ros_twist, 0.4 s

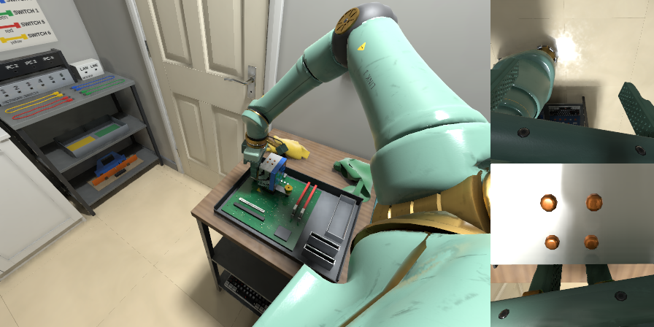R 466 -425 66, 0 0 -100, -45 89 0, 23. L 222 520 218, 1 0 -100, 100 0 1, 110. Base. Head -43 43. Camera 124 -57 567, 53 -50 -68, -68 -73 0

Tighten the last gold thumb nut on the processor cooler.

right_twist: {linear: {x: 0.001, y: 0.000, z: 0.000}, angular: {x: -0.01, y: -0.01, z: -0.01}}
right_gripper: {position: 0.038}
left_twist: {linear: {x: 0.000, y: 0.000, z: 0.000}, angular: {x: 0.00, y: 0.00, z: 0.00}}
left_gripper: {position: 0.110}
cmd_vel: {linear: {x: 0.000, y: 0.000}, angular: {z: 0.000}}
head: {pan: 0.00, tilt: 0.00}
